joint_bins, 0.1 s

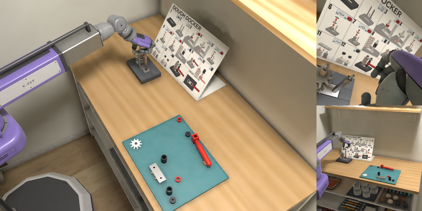R joints 5 94 152 -18 -61 30, 782 -99 172, 0 -1 -100, 85 -52 0, 15, tips 17 24 104, 17 72 105, 6 36 86, -9 31 78, -18 32 70. Torso joints 708. Base. Camera 29 -940 1172, 45 44 -78, 70 -71 0

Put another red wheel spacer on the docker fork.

131 127 124 123 125 138 45 128 128 128 128 128 128 128 128 128 128 128 128 128 128 128 128 128 128 128
